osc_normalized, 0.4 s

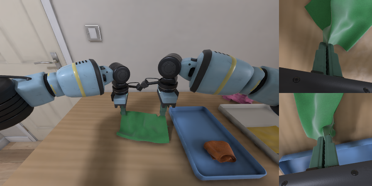R 553 -103 892, 0 0 -100, 100 1 0, 2. L 600 81 851, 0 0 -100, -100 -1 0, 2. Base. Head 0 32. Camera 246 0 1186, 85 0 -53, 0 -100 0

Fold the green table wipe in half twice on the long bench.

[0.006, 0.029, 0.054, 0.000, 0.000, 0.000, 1.00, -0.196, 0.144, 0.238, 0.000, 0.000, 0.000, 0.99, 0.000, 0.000, 0.000, 0.000, 0.000]
